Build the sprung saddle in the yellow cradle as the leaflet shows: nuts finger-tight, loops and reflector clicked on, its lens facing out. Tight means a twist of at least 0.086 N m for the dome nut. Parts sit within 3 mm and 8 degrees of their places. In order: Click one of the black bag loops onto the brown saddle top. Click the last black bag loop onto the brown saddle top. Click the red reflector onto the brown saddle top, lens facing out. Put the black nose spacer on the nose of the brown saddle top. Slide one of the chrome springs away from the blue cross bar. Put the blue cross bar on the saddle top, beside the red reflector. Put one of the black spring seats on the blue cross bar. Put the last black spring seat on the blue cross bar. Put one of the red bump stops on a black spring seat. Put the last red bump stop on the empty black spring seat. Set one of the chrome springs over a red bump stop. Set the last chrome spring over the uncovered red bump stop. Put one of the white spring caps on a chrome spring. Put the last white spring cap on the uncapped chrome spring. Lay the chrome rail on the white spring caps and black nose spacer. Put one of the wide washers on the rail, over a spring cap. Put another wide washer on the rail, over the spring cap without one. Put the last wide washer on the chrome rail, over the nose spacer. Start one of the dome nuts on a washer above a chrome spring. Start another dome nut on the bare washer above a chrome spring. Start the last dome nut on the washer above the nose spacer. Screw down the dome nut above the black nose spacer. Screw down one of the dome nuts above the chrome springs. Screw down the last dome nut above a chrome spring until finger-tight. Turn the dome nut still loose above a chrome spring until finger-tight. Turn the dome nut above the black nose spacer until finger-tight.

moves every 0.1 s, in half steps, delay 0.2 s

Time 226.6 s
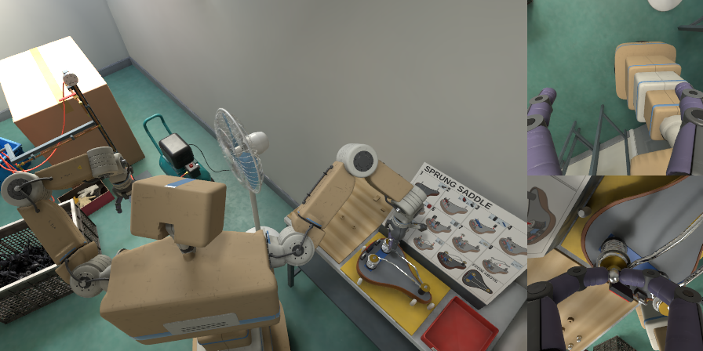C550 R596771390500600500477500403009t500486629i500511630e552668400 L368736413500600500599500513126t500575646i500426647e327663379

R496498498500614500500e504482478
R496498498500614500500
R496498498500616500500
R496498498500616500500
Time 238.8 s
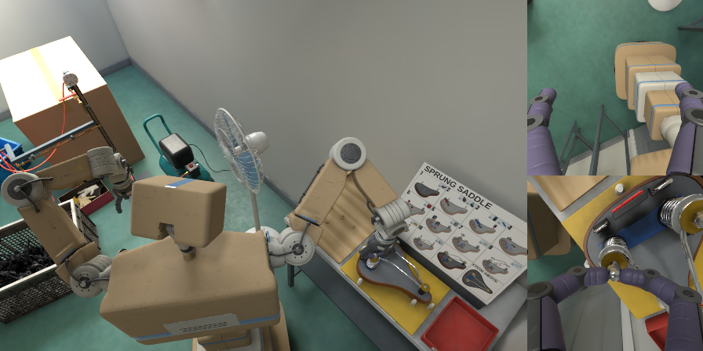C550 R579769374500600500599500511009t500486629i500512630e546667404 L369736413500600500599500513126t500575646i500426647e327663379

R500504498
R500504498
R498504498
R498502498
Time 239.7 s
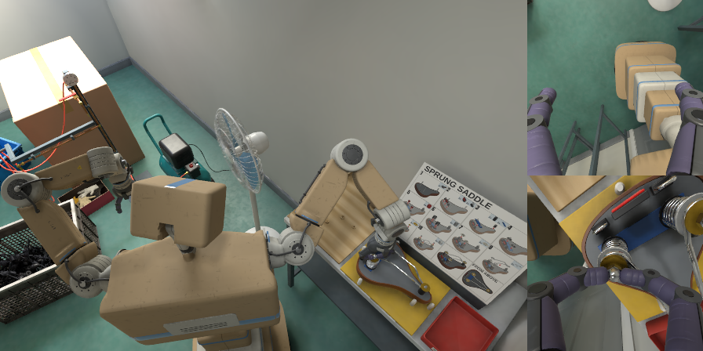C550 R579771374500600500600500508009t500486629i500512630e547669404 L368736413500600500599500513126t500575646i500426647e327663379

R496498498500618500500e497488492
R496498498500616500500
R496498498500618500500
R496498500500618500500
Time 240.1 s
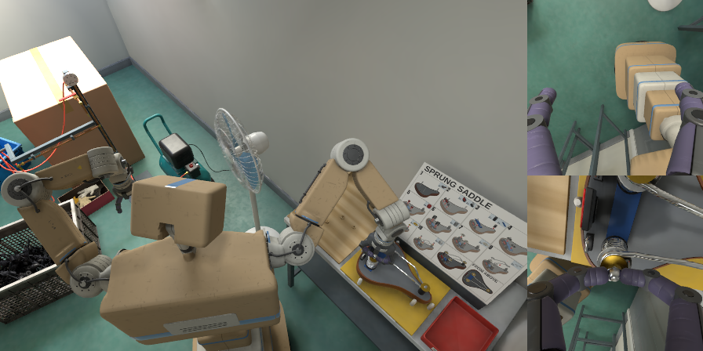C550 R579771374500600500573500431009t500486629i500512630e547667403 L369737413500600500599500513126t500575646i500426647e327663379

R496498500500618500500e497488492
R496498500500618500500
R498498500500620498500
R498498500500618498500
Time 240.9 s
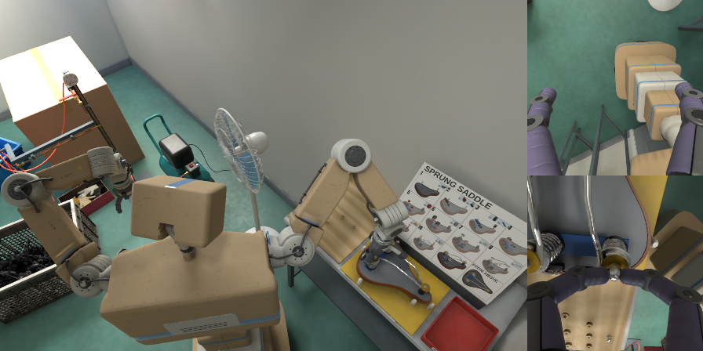C550 R579771375500600500421500439009t500486630i500512630e547663400 L369737413500600500599500513126t500575646i500426647e327663379

R500498498500618500500e501490490
R500498498500616500500
R500498498500618500500
R500498498500616500500e501490490
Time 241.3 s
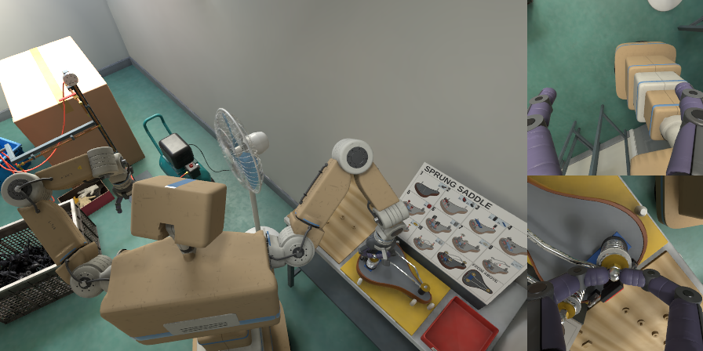C550 R579771375500600500402500521009t500486630i500512630e547661398 L369736413500600500599500513126t500575646i500426647e327663379

R500498498500620500500
R498498496500620500500
R498498496500616500500
R498498496500616500500e503492488
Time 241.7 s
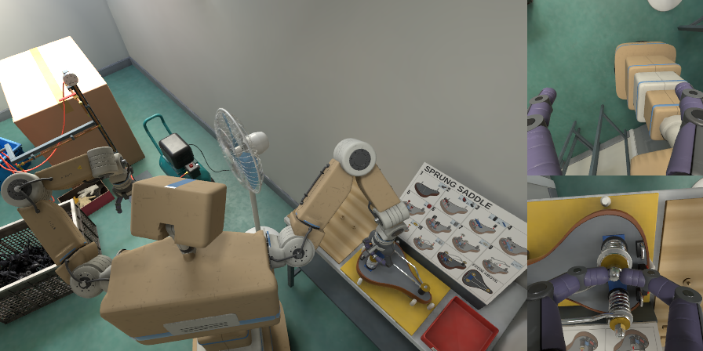C550 R579771375500600500453500588009t500486630i500512630e548659395 L369736413500600500599500513126t500575646i500426647e327663379

R498498496500616500500
R498498496500614500500
R498498496500608500500e501492488
R498498496500570500500t500506497i500492497
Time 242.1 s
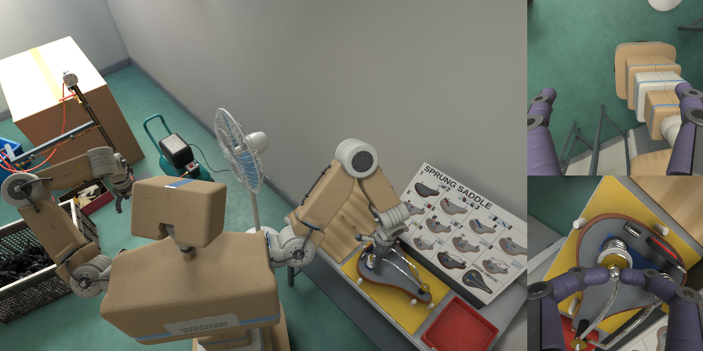C550 R579771375500600500535500594009t500486630i500512630e548658392 L369736413500600500599500513126t500575646i500426647e327663379

R498498498500528500500
hold
hold
R496500498t500504497i500493497
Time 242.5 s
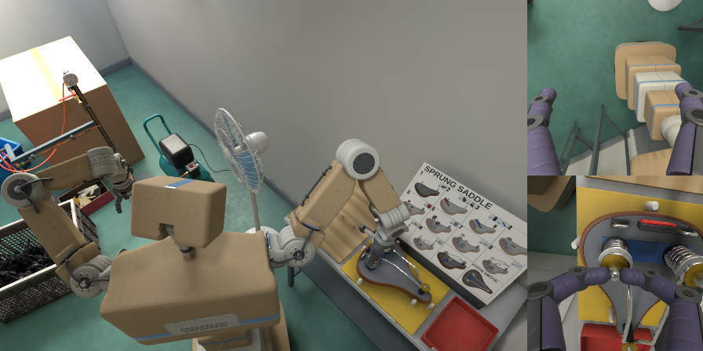C550 R579771374500600500570500571009t500487630i500512630e549657391 L368736413500600500599500513126t500575646i500426647e327663379

R494500498t500501499i500498499
Rt500499500i500501500
R496494498t500496500i500503500
R494478500500498500500t500494501i500505500
R490462505500492500500t500498500i500502500
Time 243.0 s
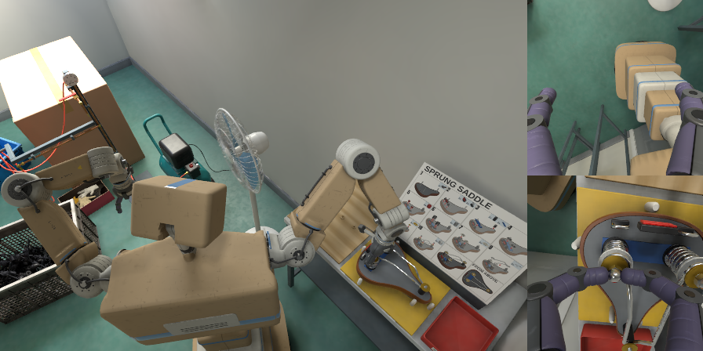C550 R579771374500600500570500571010t500486629i500513630e548657391 L369736413500600500599500513126t500575646i500426647e327663379

R474466524500474500500t500497500i500505500
R453484547500450500500t500498500
R433508569500428500500
R420526584500414500500e438512554
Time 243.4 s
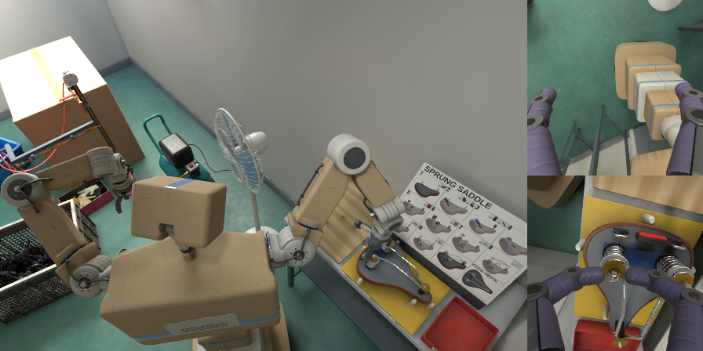C550 R575766378500600500560500580020t500481630i500518630e543653392 L368736413500600500599500513126t500575646i500426647e327663379

R412536590500406500500e432518557
R408536591502402500500
R406536591502402502500
R406536593502402502500
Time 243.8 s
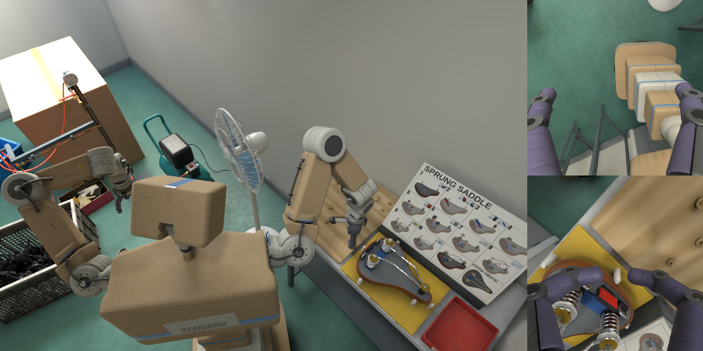C550 R558772397500600499500501600023t500480630i500520630e529655404 L368736413500600500599500513126t500575646i500426647e327663379

R412534590502408502500e401548545
R416532588502410500500e383566544
R427530573502424500500e390572534
R438530560500436502500e421560520
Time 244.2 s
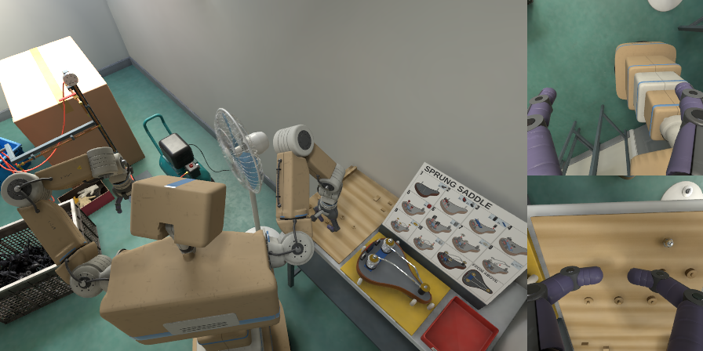C550 R539780417500600499435501576023t500480630i500520630e509663415 L368737413500600500599500513126t500575646i500426647e327663379

R457536543502452502500
R476542528502472502500
R491538513502488502500
R498528502
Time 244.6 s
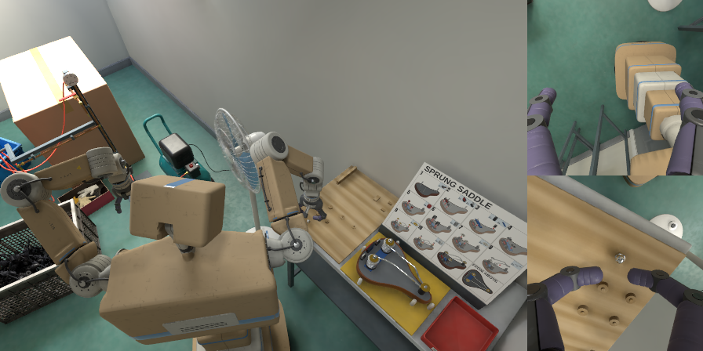C550 R527788429500600499409501541023t500480630i500520630e491676420 L368737413500600500599500513126t500575646i500426647e327663379

R500512498502500500500
R502502498
hold
hold
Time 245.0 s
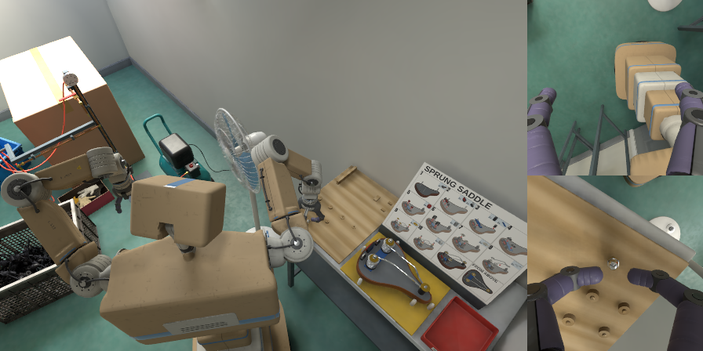C550 R526794430500600500408500538023t500480630i500520630e491682422 L368736413500600500599500513126t500575646i500426647e327663379

hold
hold
hold
R502498498
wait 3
R502506500500496500500
R502516500500492500500
R502522500500492500500
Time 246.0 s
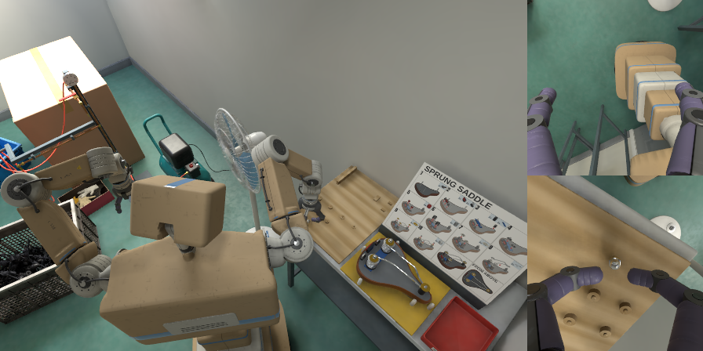C550 R527794430500600500408500538023t500480630i500520630e491682422 L368737413500600500599500513126t500575646i500426647e327663379

R502522498
R502520498
R500514498e494520504
R500508498e492514503
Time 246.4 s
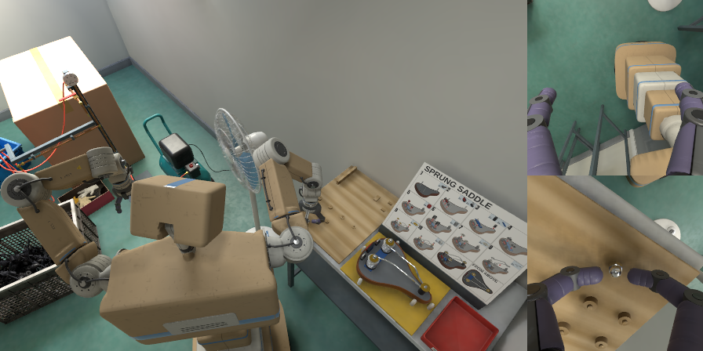C550 R527799430500600500406500534023t500480630i500520630e492686424 L368737413500600500599500513126t500575646i500426647e327663379

R500500498e500508502
hold
hold
hold
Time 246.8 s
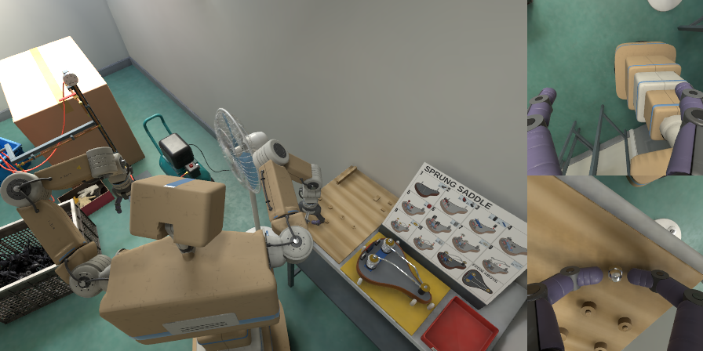C550 R527800430500600500406500534023t500480630i500520630e492689424 L368736413500600500599500513126t500575646i500426647e327662379

Rt500506500i500496500
hold
Ri500495500
Rt500503500i500495500
Ri500496500
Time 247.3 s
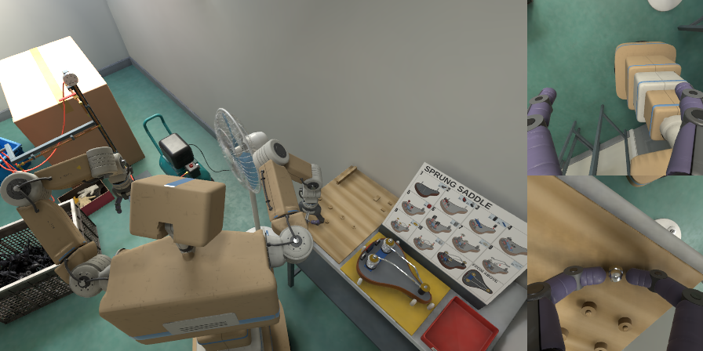C550 R527801430500600500406500534017t500484630i500517630e492689424 L368737413500600500599500513126t500575646i500426647e327662379

Rt500499500i500498500
Rt500499499i500498499
Rt500502498i500494497
Rt500505497i500492495
Ri500493496
